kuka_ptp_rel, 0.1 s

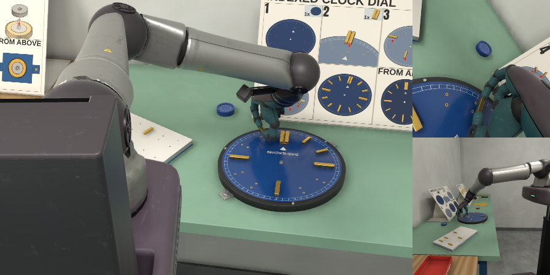R joints -2 97 -71 78 130 80 -109, 577 -256 32, 0 0 -100, 93 36 0, 13, tips 18 27 107, 18 66 108, 7 44 63, -10 42 56, -22 41 51. Torso joints 835. Base. Camera -539 -171 812, 82 3 -58, 2 -100 -2

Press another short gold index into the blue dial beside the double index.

PTP_REL {A1 0.11, A2 0.10, A3 0.14, A4 -0.14, A5 0.04, A6 -0.13, A7 -0.10}
GRIP(0.0)
